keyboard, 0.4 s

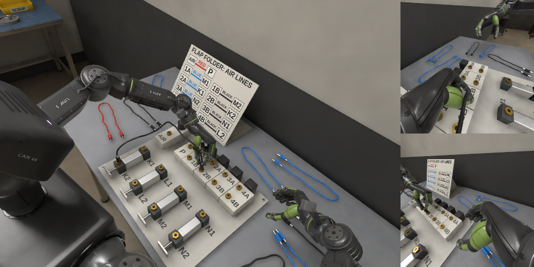R 254 668 376, -60 73 33, 47 -1 88, 60, tips 15 10 125, 21 84 125, 4 85 125, -12 85 122, -28 87 110. L 48 734 581, -8 79 -61, -99 0 14, 0, tips 15 -35 125, 16 -57 126, 6 -43 74, -10 -40 66, -21 -39 60. Base. Camera 826, 4 71 70, 100 -6 0

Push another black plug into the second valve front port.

L> d1 thumb 3 -23 -8 index 4 18 -8 middle 0 0 -2 ring 0 0 -3 little 0 0 -2
